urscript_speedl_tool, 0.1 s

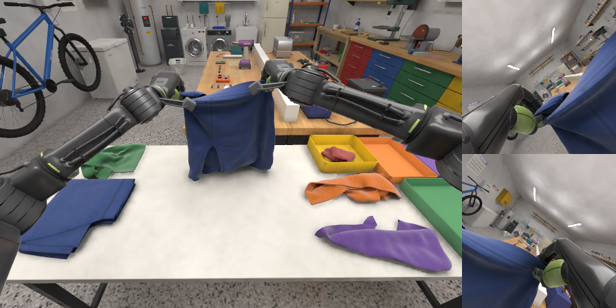R 109 215 616, -11 73 68, -12 -69 72, 0, tips 16 43 123, 21 58 126, 4 55 125, -13 50 122, -27 53 109. L -164 245 616, 7 69 72, -7 72 -69, 0, tips 17 -42 123, 21 -58 125, 4 -55 124, -13 -52 122, -28 -55 109. Base. Head 0 38. Camera 622, 0 62 78, 100 0 0

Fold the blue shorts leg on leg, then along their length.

speedl(in_tool([0.022, -0.145, -0.009, 0.08, 0.07, -0.03]), a=5) # right
rq_move(255) # right
set_thumb([0.000, 0.000, 0.000]) # right
set_index([0.000, 0.000, 0.000]) # right
set_middle([0.000, 0.000, 0.000]) # right
set_ring([0.000, 0.000, 0.000]) # right
set_little([0.000, 0.000, 0.000]) # right
speedl(in_tool([0.011, 0.137, -0.009, -0.08, 0.01, 0.03]), a=5) # left
rq_move(255) # left
set_thumb([0.000, 0.000, 0.000]) # left
set_index([0.000, 0.000, 0.000]) # left
set_middle([0.000, 0.000, 0.000]) # left
set_ring([0.000, 0.000, 0.000]) # left
set_little([0.000, 0.000, 0.000]) # left
set_base([0.000, 0.000, 0.00])
set_head([0.00, 0.00])
